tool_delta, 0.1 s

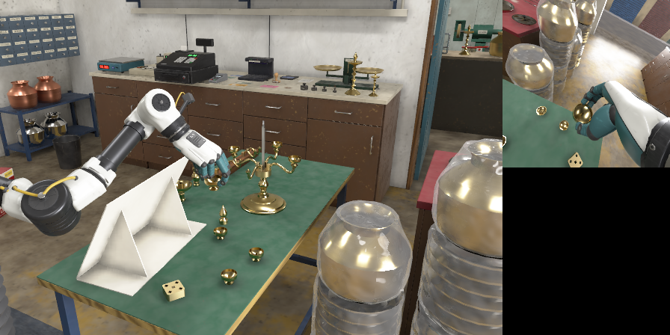R -99 418 987, 12 96 24, 89 0 -45, 38, tips 15 19 124, 24 72 125, 6 72 125, -10 42 56, -22 42 51. Base. Camera 740, 0 37 93, 100 1 0

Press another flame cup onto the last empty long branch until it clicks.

R500500494499500500485t502520496i499490498m500491497r500499500l501500500 B544527486
